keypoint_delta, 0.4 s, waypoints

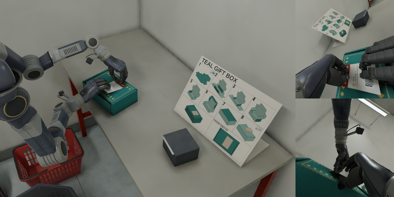R -215 875 1091, 67 44 60, 38 -90 23, 20, tips 15 28 124, 21 65 126, 3 62 125, -12 63 121, -27 65 109. L -150 884 1144, 7 100 0, -95 7 30, 4, tips 15 -37 124, 21 -56 126, 4 -56 126, -12 -56 122, -28 -59 109. Base. Camera 1774, 0 66 75, 100 0 0

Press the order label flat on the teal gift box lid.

R499499500499503499502495501t499499501i500499499m500501500r500499500l500500500 L499503500497501502505500499t498501500i500500500m500500500r500500500l500499500 B500500500
